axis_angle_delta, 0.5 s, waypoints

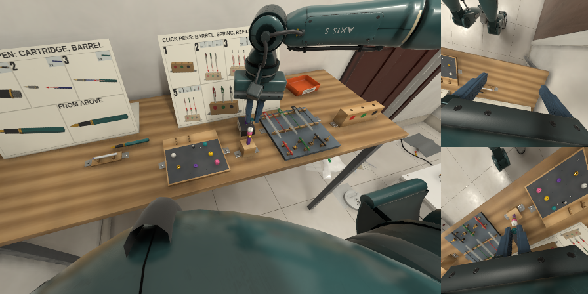R 432 -206 155, 0 0 -100, 33 94 0, 12. L 311 364 288, 0 0 -100, 0 100 0, 110. Base. Head -16 51. Camera 103 -21 477, 61 -18 -77, -28 -96 0

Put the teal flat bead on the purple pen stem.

right position: 0.0 0.1 -1.3; gripper: 0.0
base: 0.0 0.0 0.0
